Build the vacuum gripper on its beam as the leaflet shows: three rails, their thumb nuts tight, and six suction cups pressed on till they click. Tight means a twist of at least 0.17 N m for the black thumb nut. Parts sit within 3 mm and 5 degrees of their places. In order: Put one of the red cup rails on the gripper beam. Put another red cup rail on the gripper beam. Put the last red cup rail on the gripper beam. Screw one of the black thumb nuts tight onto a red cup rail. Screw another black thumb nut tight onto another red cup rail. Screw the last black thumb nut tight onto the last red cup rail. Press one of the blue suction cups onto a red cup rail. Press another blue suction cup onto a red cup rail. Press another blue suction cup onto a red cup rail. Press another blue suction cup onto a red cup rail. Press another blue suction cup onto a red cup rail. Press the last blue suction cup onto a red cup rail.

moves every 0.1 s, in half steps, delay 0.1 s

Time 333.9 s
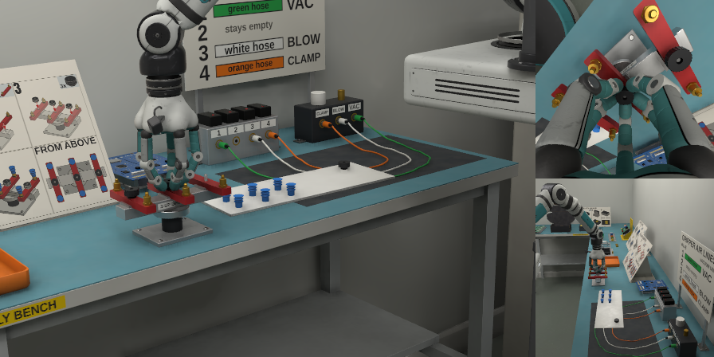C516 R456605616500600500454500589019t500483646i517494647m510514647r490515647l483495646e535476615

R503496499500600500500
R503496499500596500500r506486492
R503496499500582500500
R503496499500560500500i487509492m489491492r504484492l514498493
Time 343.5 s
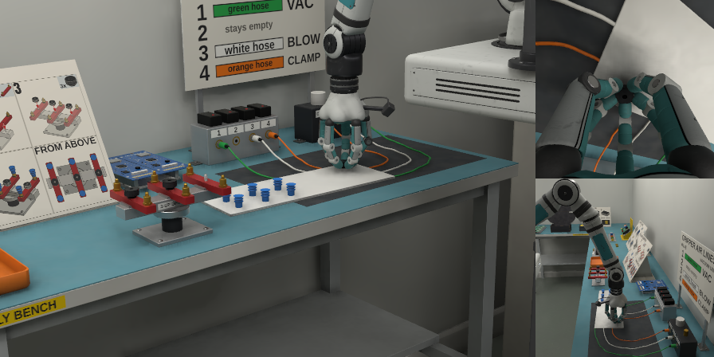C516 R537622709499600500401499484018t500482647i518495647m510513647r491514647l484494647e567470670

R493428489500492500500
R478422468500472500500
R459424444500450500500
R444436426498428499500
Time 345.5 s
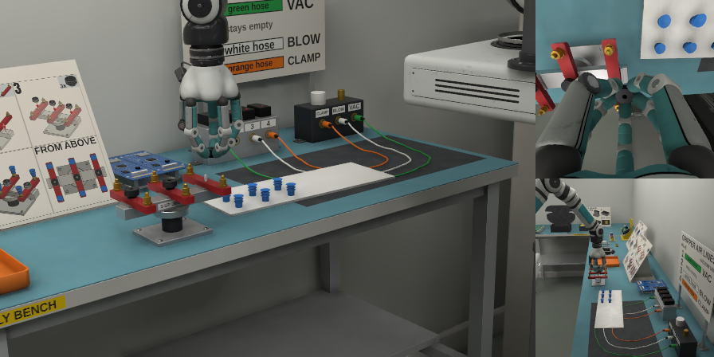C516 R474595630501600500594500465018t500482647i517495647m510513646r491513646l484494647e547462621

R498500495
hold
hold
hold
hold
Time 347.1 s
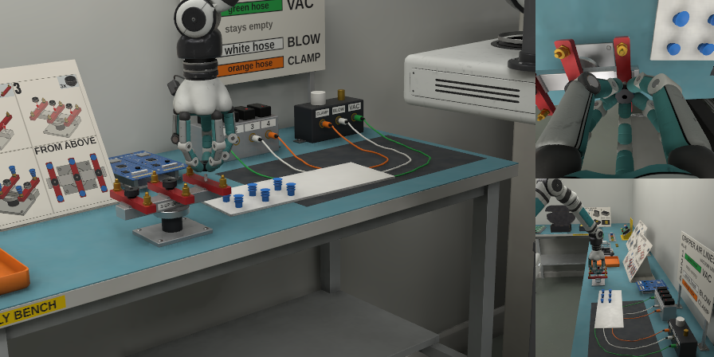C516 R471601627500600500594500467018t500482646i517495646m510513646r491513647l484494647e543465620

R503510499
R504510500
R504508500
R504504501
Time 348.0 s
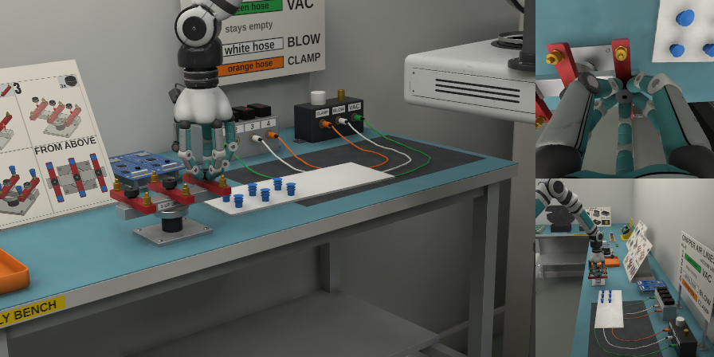C516 R471604627500600500593499463018t500482646i517494646m510513646r491513646l484494646e542468620

R503500499500568500500i484503492m491487492r506486492
R503500499500584500500t500511494m491488492l515506491
R502500501500598500500i485503492
R502500501500604500500m491489492r505487492
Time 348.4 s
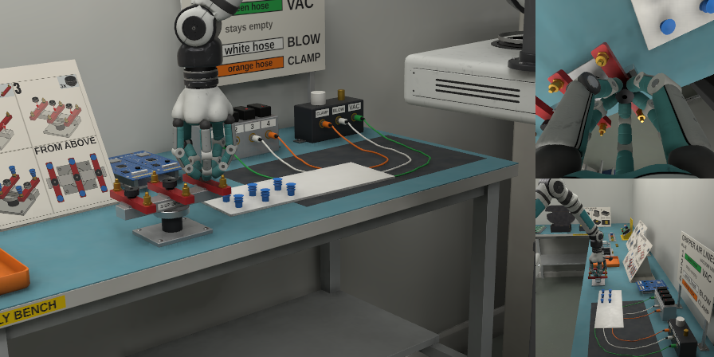C516 R471604627500600499563499423018t500482646i517494647m511513647r491514647l484495646e542468620

R502500501500604500500
R504500500500604500500l514505491
R504500500500604500500t500510495r506487493
R503500499498604499500m491489493
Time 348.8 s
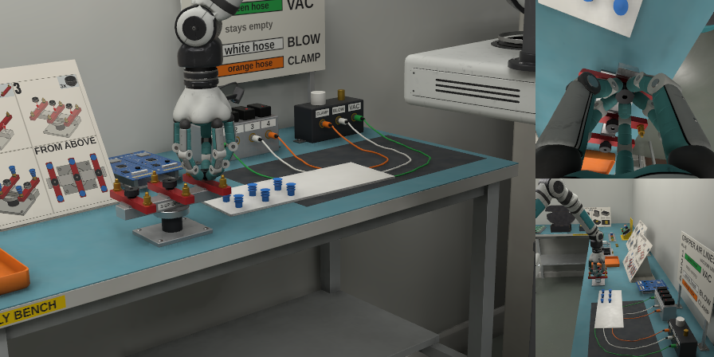C516 R470604627500600499489499401018t500482646i517494647m511513647r490514646l483495646e542468620

R503500499498604499500i486503493l515505492
R504500501500604500500
R504500500500602500500
R504500500500602500500
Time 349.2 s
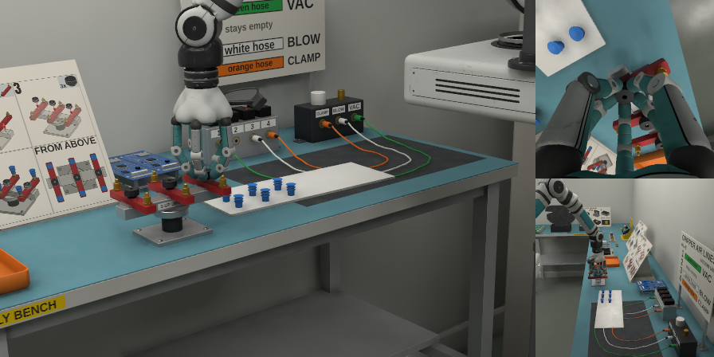C516 R470604627499600499421499438019t500482646i517494646m510514647r490514647l483494646e542467621

R504500501498604499500
R504500500498604499500
R504500500500604500500
R504500500500604500500
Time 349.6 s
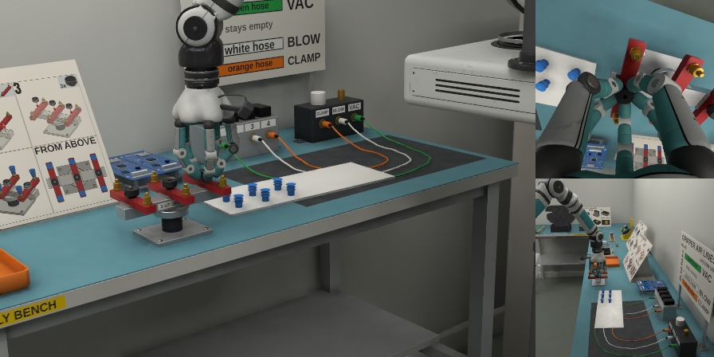C516 R470604627499600499401499513019t500482646i517494647m510514647r490514647l483494646e542467621

R504500500498604499500
R504500500498604499500
R504500500501602498500
R504500500501602498500
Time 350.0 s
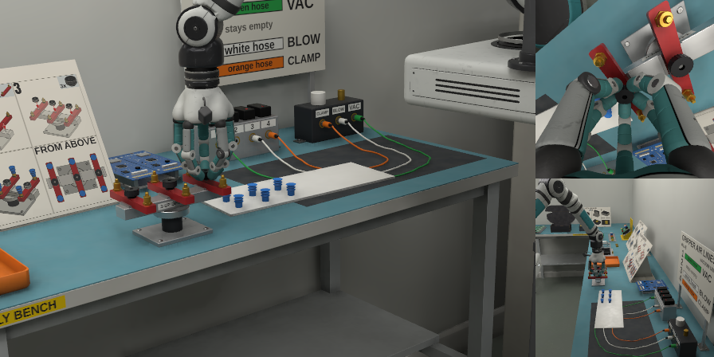C516 R471604627499600499440500580019t500482646i517494647m510514647r490514647l483494646e542467621

R504500500500604500500
R504500500500604500500
R503500499500604500500
R503500499500604500500
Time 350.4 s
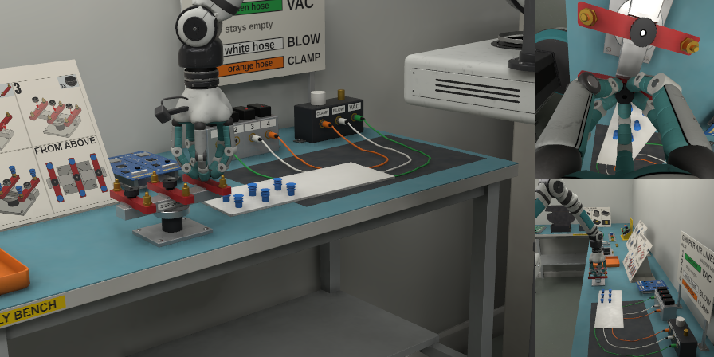C516 R471604627500600500515500599019t500482646i517494647m510514647r490514647l483494646e542468620

R503500499500602500500
R503500499500602500500
R503500499500600500500
R503500499500582500500
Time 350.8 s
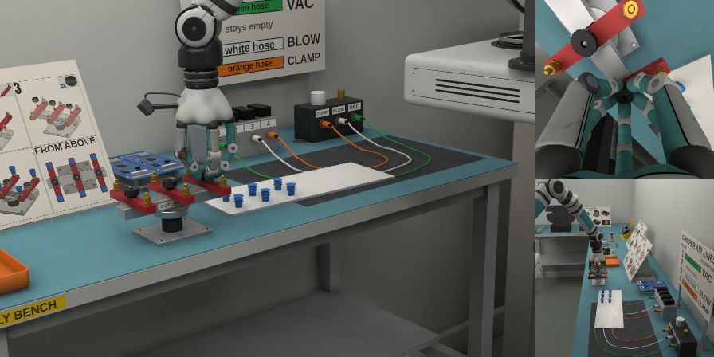C516 R471604627500600500581500559019t500482646i517494647m510514647r490514647l483494646e541468620

R503500499500560500500
R503500499500534500500
hold
hold
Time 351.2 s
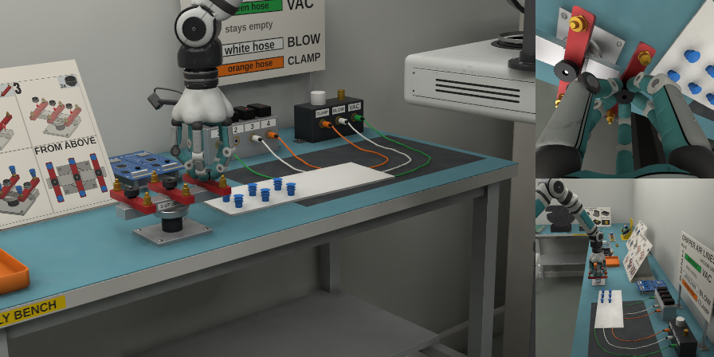C516 R471604627501600500599499516019t500482646i517494647m510514647r490514647l483494646e541468620

R503500499500494500500t500508496i490503495m494491495r505490495l511504494
R503500499500490500500t500503498i496501498m498497498r502497498l504501498
R503500499499482502500t500499500i500499500m501500500r500501500l499500500
R503500499499472502500i500499500
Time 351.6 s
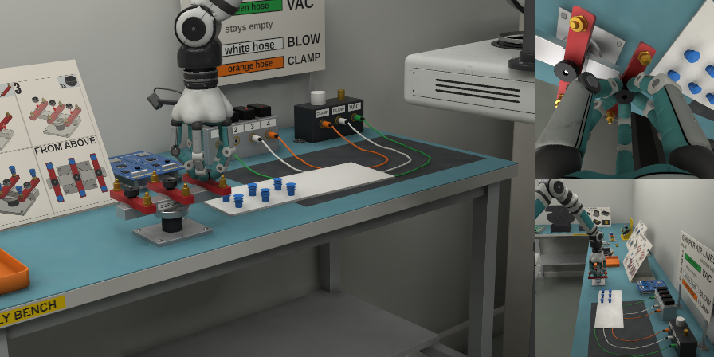C516 R471604627501600500598499518019t500482646i518494647m510514647r490514647l483494647e541468620

R504500500500454500500t500499500i500499500m501500500r499500500l499500500
R502500501500436500500t500499500i501499500m500500499r499500500l499500500
R502498501499418502500t500497500i502499500m502502500r498502500l497499500
R502496501499402502500t500496499i503499499m502503499r498503499
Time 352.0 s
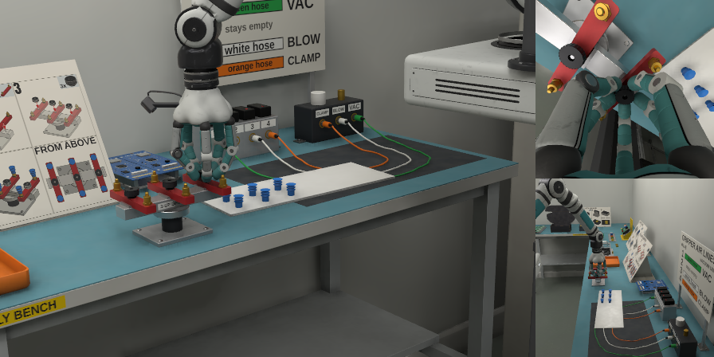C516 R471604627500600500587500549023t500480647i519493647m511516647r489515647l482494647e541468620

R503496499499396502500t500498500l497499500
R503498499500396500500m502502500r499503500
R502498501500398500500m501501500
R502498501499398502500l499500500
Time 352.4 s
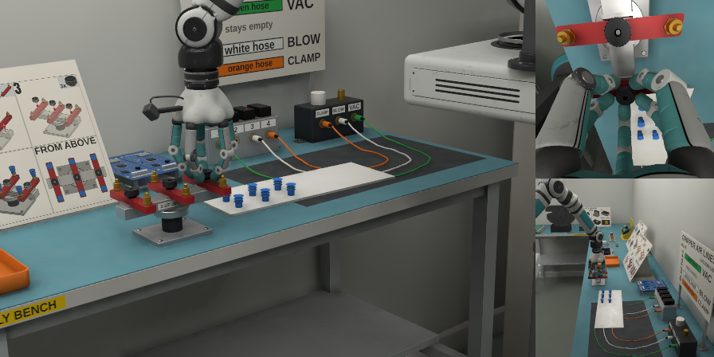C516 R471604627500600500528500596029t500477647i522493646m513518646r487518646l479493647e541468620

R504496501499396502500
R504496500502396501500
R503498499502396501500
R503498499500396500500
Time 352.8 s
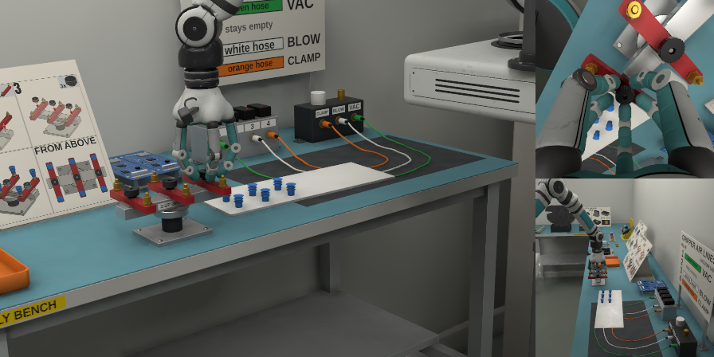C516 R471604627500600500451500587030t500477647i522492646m514519646r487519647l478492647e542467620

R502498501500398500500
R504498501500398500500
R504498500500396500500
R503498499500396500500
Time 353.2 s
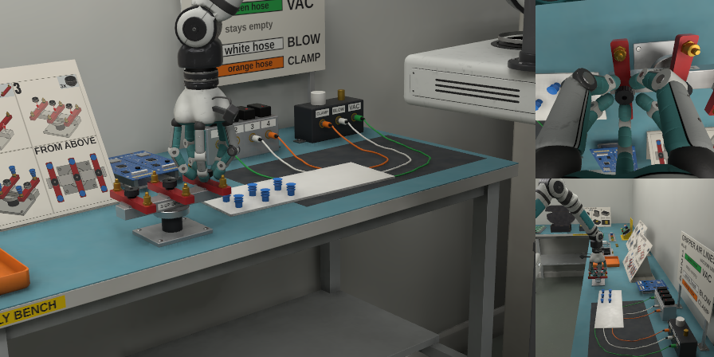C516 R471604627500600500403500526030t500477647i522492646m514519646r487519647l478492647e542468620

R502496501499398502500
R502496501499398502500
R504498500502396501500
R503498499502396501500
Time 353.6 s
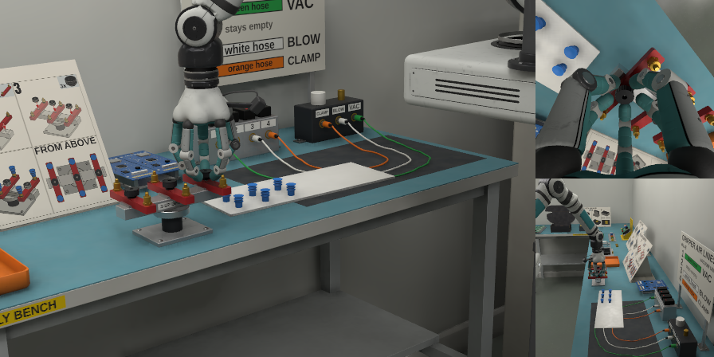C516 R471604627500600499409499458030t500477647i522492646m514519646r487519647l478492647e542467621

R503498499500396500500
R504498501500396500500
R504498501500398500500
R503496499499398502500
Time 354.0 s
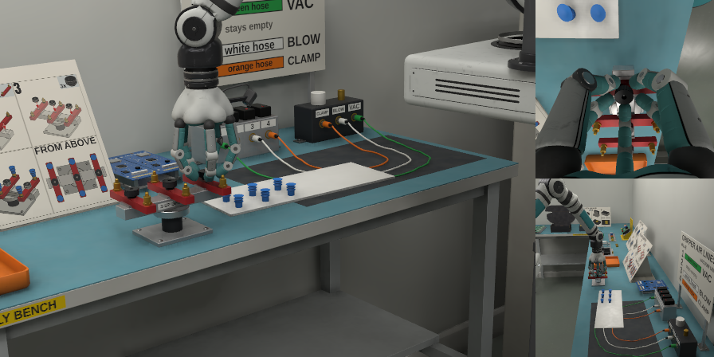C516 R471604627500600500477500403030t500477647i522492646m514519646r487519647l478492647e542468620

R503498499499396502500
R504498501502396501500
R502498501502396501500
R503496499499400502500
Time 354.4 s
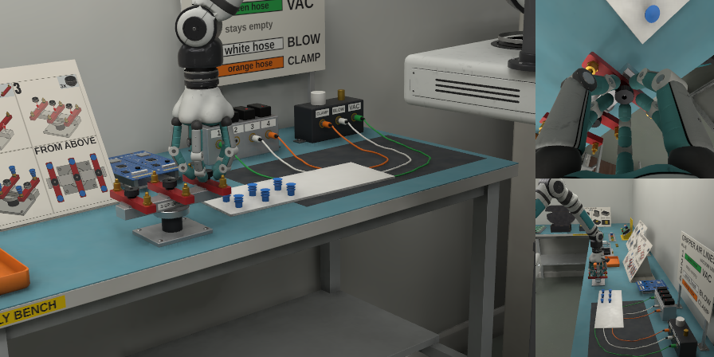C516 R471604627500600500553500415030t500477647i522492646m514519646r487519647l478492647e542468620

R504498500499418502500
R504498501500440500500
R502498501500468500500
hold
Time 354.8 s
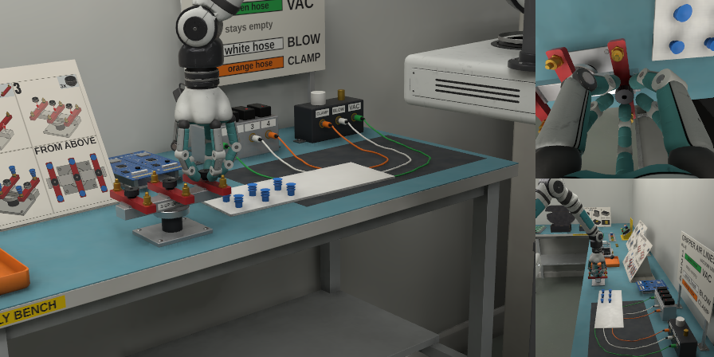C516 R471604627500600499593500463030t500477647i522492646m514519646r487519647l478492647e542468620

hold
R504496500500506500500t500502500i499501500m499499500r501498500l502501500
R504496500500514500500t500505500i496502500m497496500r503496500l505502500
R503498499500526500500t500505500r503496500l505502500
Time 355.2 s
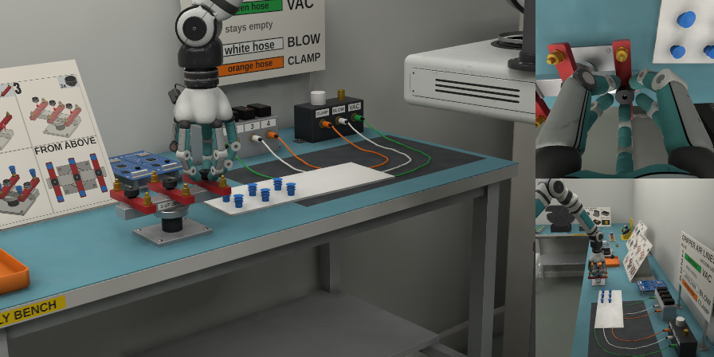C516 R471604627500600499594500466030t500477647i522493646m514519646r487519647l478493647e542467621

R503498499500538500500t500505500i496501500m497496500r503495500l505502500
R503498499500552500500t500500499i496501500m497496500r503495500l506502500
R504498501500568500500t500502499i499500500m499499499r501499499l502500499
R504500501500584500500t500506497i495502497m496495496r503495496l506502496
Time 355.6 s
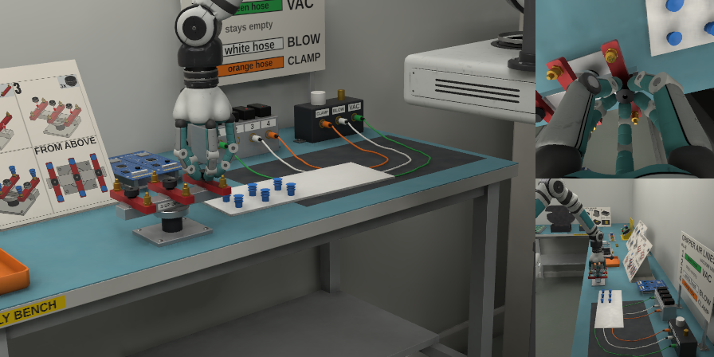C516 R471604627500600499580500440022t500481647i519494647m512515647r490515648l483495648e542467620

R504500501500596500500t500510496i490504494m493492494r506491493l511503493
R504498500500602500500t500511495i487505493m491489493r508488492l515504492
R504498500500602500500i489505494l515503492
R503498499498602499500m491490493
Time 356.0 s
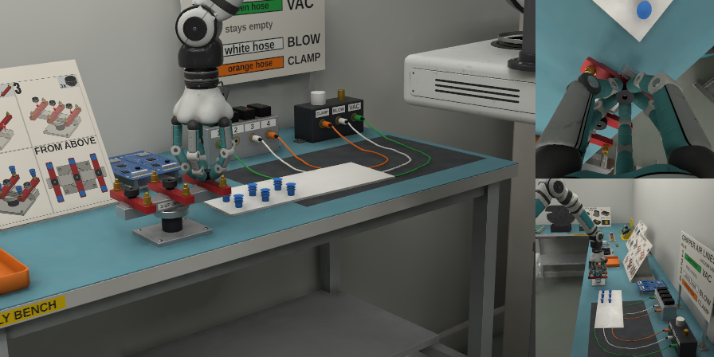C516 R471604627499600500522500402019t500482647i517494646m511514646r490514646l483496647e542467620

R503496499498602499500l515502492
R503496499500602500500
R503498499500602500500
R503498499500602500500
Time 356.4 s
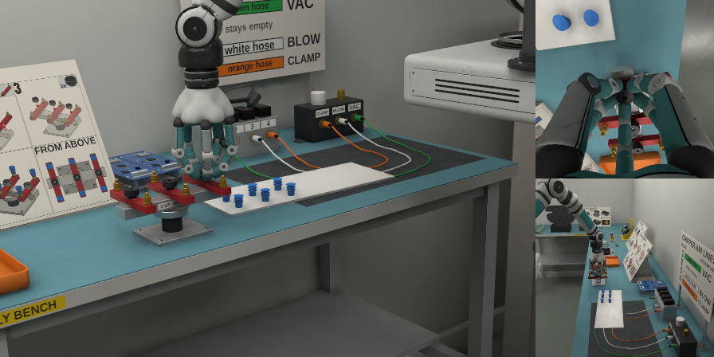C516 R471604627499600500447499415019t500482647i517494646m511514646r490514646l483495647e542467620

R503498499498602499500
R503498499498602499500
R503496499500602500500
R503496499500602500500
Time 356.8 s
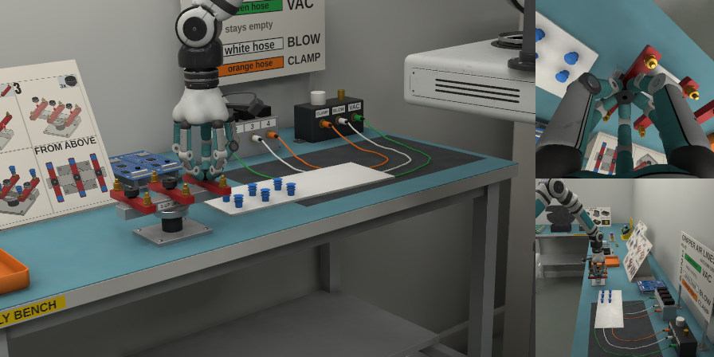C516 R471604627500600500402500478019t500482647i517495646m511514646r489514646l483495647e542468620

R503498499500602500500
R503498499498602499500
R503496499497602501500i489504494m490491493r509489493l515502492
R503496499500602500500
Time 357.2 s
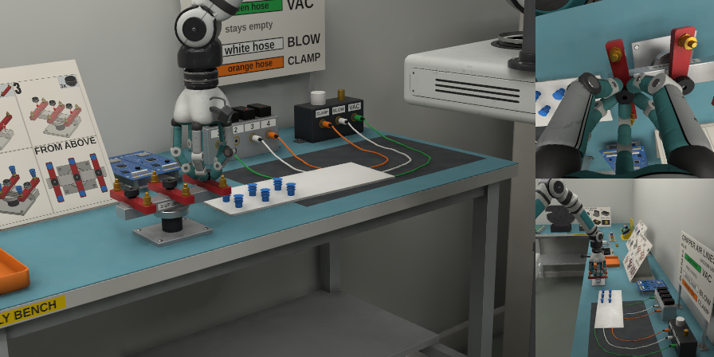C516 R471604627500600500415500553019t500482647i517495646m511514646r489514646l483495647e541468620

R503498499500602500500
R503498499500602500500
R504496500500602500500
R503498499500602500500
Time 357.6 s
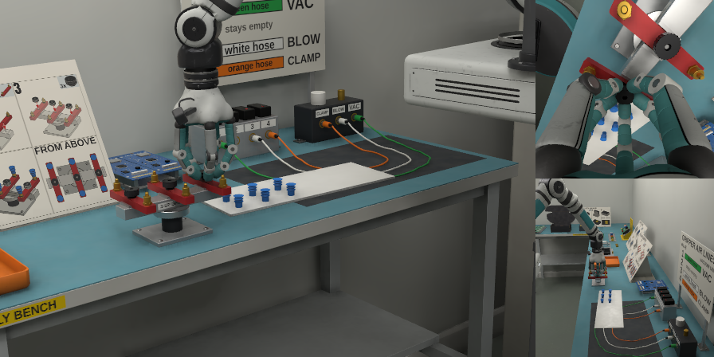C516 R471604627500600500478500598019t500483647i517495646m510515646r489514647l483495647e541468620

R503498499500602500500
R504496500500602500500
R504498500500602500500
R504498500500602500500
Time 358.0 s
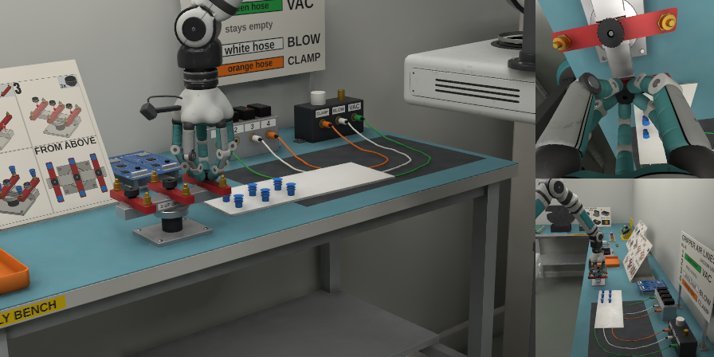C516 R471604627500600500553500585019t500483647i517495646m511515646r490514646l484495646e541468620

R504496500500598500500
R504498500500582500500
R504498500500560500500i488502494m491489493l514503492
R504496500500532500500
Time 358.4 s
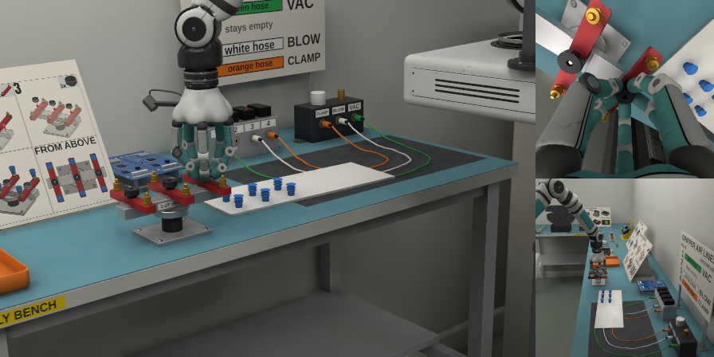C516 R471604627500600499596500529019t500482647i517495646m511515646r490514646l484495646e541468620

hold
hold
R502498501500496500500t500508496i491503495m492493495r506492495l511502494
R502498501500492500500t500503499i497501499m497497499r502497499l504501499
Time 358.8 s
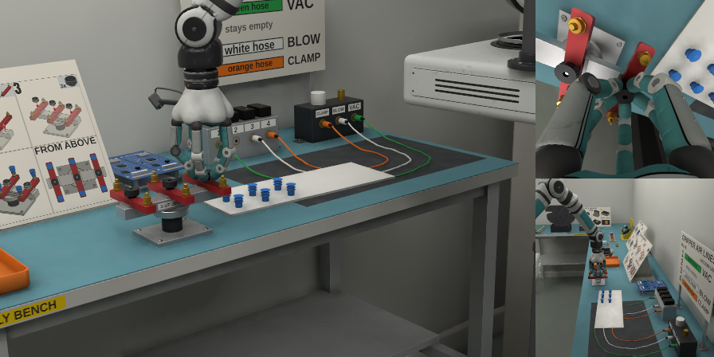C516 R471604627500600499599500515019t500482647i517494646m511514646r490514646l484495646e542468620

R504498500500484500500t500499500i500499500m501500500r500501500l499500500
R504498500500472500500i501499500m501500500
R503498499499454502500t500499499m501501499r500501499
R502498501499438502500i501499499l499500499
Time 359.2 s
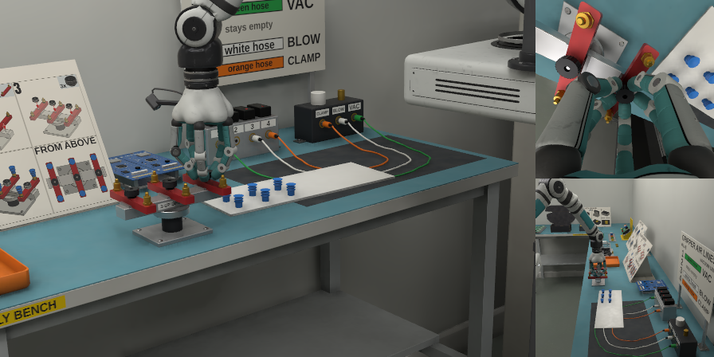C516 R471604627500600499596500528022t500480647i519494647m512515647r489515647l482494647e542468620

R502498501502420501500t500497500i502499500m502502500r499503500l497499500
R502498501502404501500t500496500i503499500m502503500r498504500l496499500
R503498499500398500500i502499500r498503500
R504498501500396500500i501500500m500501500l498499500
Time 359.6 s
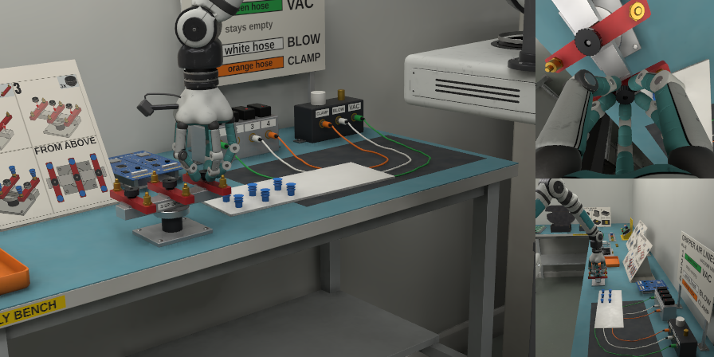C516 R471604627500600500564500577027t500478647i521493646m514517646r488518646l480494647e541468620

R504498501499396502500r499500500
R503496499499396502500
R503496499500396500500
R504498500500396500500m500501500
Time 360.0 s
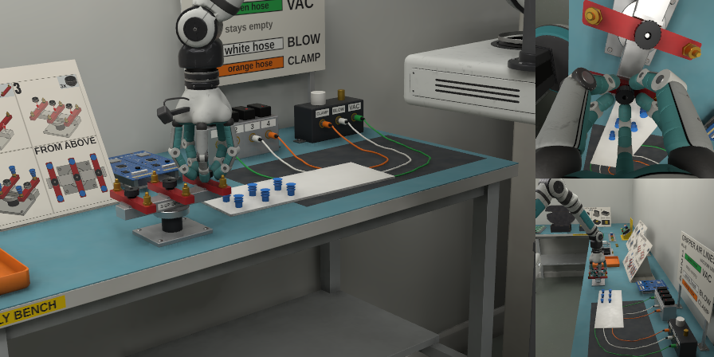C516 R471604627499600500489500599030t500476647i522493646m514518646r487519646l478493647e542467620

R504498501500398500500
R502498501500398500500
R502498501500396500500
R503498499500396500500
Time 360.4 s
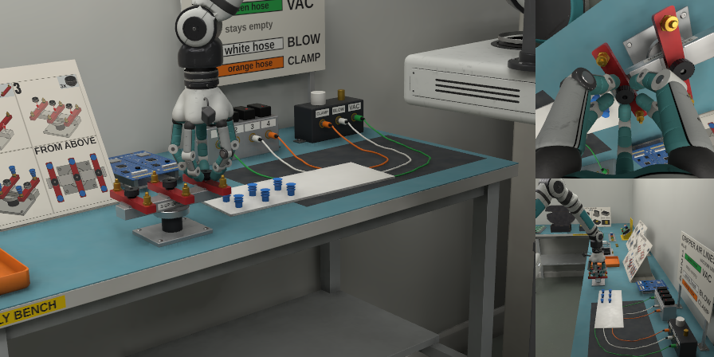C516 R471604627500600499421500562031t500476647i522493646m514519646r486519646l478493647e541468621

R503498499501396503500
R503498499499396502500
R504496501500398500500
R504498501502398501500
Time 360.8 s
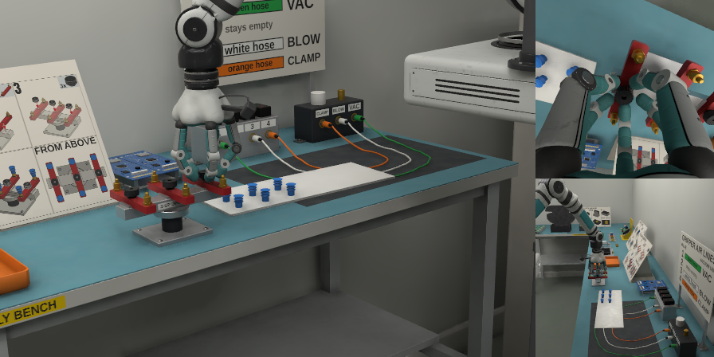C516 R471604627500600499401500486031t500476647i522493646m514519646r486519646l478493647e542468620

R503498499502396501500
R503498499500396500500
R504498501500396500500
R504498501499396502500
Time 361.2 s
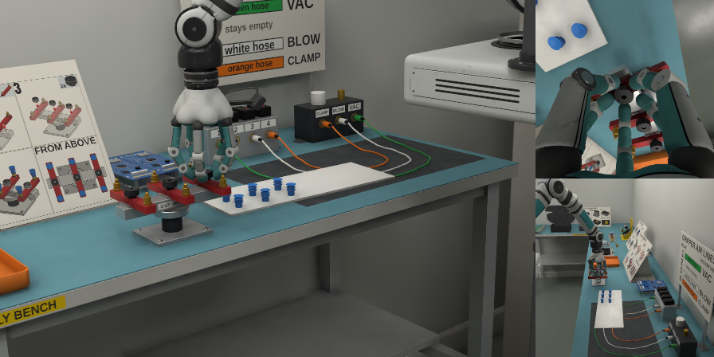C516 R471604627500600500441500420031t500476647i522493646m514519646r486519646l478493647e541468620

R503496499499398502500
R503496499500398500500
R503498499502396501500
R502498501502396501500
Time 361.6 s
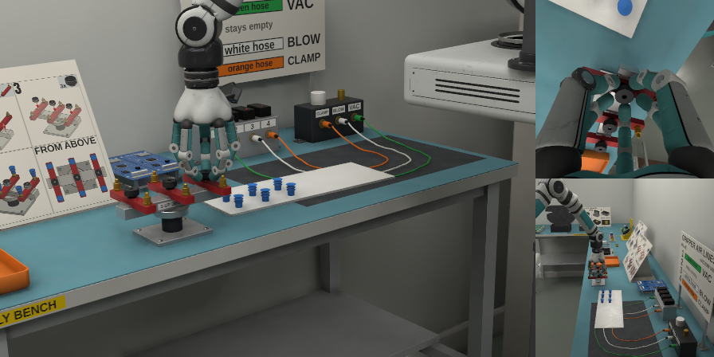C516 R471604627500600499516499401031t500476647i522493646m514519646r486519646l478493647e542468621

R504498501500396500500
R504498500500400500500
R503498499499418502500
R503498499499440502500
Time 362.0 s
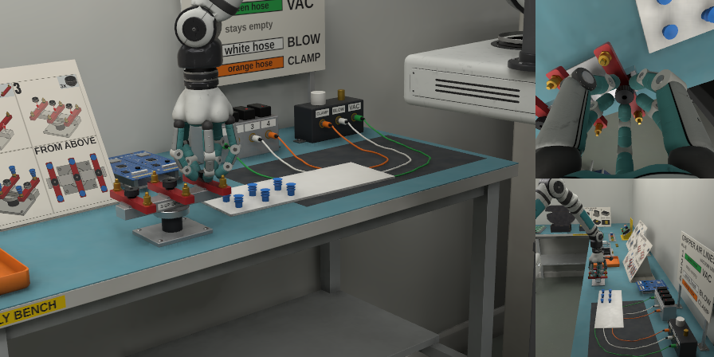C516 R471604627500600500581500442031t500476647i522493646m514519646r486519646l478493647e541468620

R504498501500468500500
hold
hold
hold
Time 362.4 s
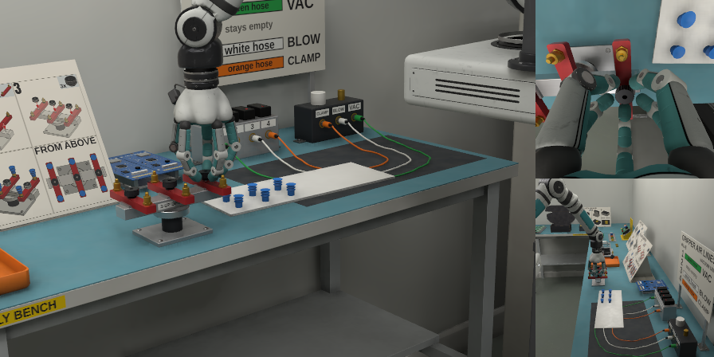C516 R471604627500600500594500467031t500476647i522493646m514519646r486519646l478493647e541468620

R503498499500506500500t500503500i497501500m498497500r502498500l503501500
R503498499500514500500t500505500i496501500m497496500r503496500l505502500
R502498501500526500500t500505500
R504496501500538500500t500505500i496502500m497496500r503496500l505502500
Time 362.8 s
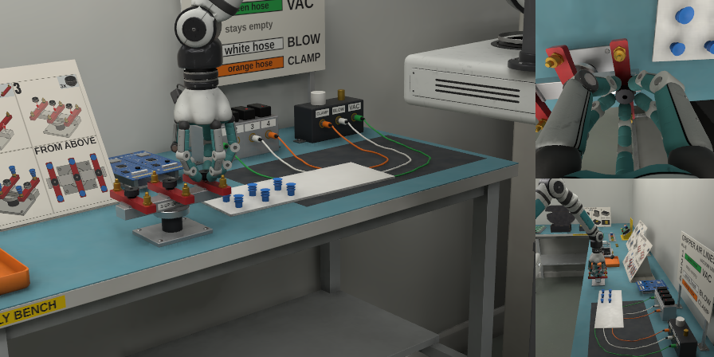C516 R471604627500600500592500460024t500480647i519493646m512517647r488517647l481494647e541468620

R504496500500552500500t500505500i496502500m497496500r503496500l503501500
R503498499500568500500t500501499i499501499m499499499r500499499l502500499
R504498500500584500500t500505497i494502496m496495496r503495496l507501496
R504498500500596500500t500508495i489504493m493491493r506490493l512503493
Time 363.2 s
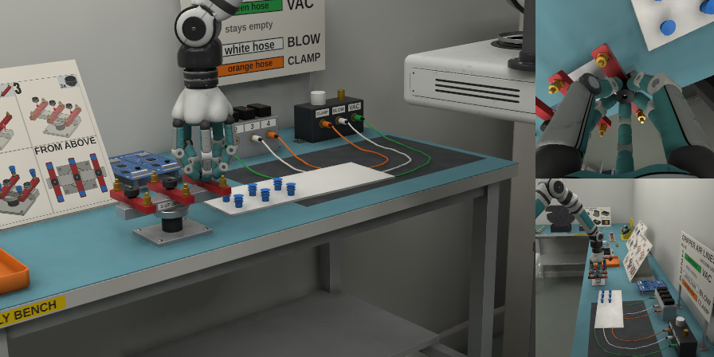C516 R471604627500600499564499423021t500481647i518494647m511515647r489515647l482495647e541468620

R503498499500600500500t500511494i486505492m492489492r508488492l515504491
R503498499500602500500i487505493m492490493r507489493l515504492
R504496500500602500500m493490494
R504496500500602500500
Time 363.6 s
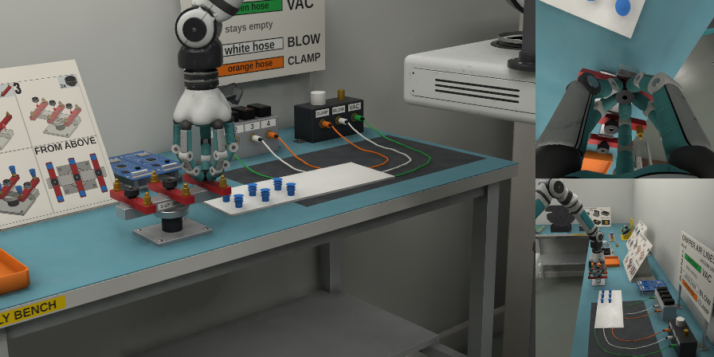C516 R471604627500600500493500400019t500482646i517493646m510514646r490514646l483495646e541468620

R504496500500602500500i488505494
R504496500498602499500
R503496499498602499500
R503496499500602500500
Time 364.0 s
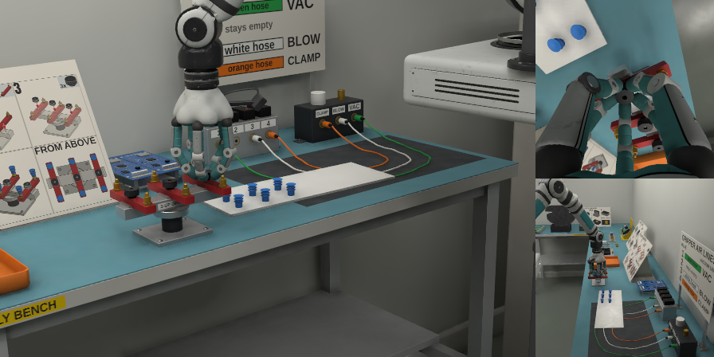C516 R471604627500600499431499428019t500482646i517494646m510514646r490514646l483495647e542468621

R504496500500602500500
R504496500500602500500
R503496499498602499500
R503496499498602499500
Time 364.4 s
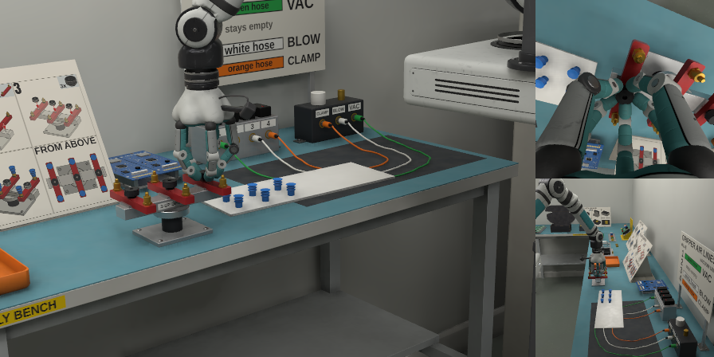C516 R471604627500600500400500507019t500483646i517494646m510515646r490515646l483495647e542468620

R503496499500602500500
R503496499500602500500
R503496499500602500500
R503496499500602500500
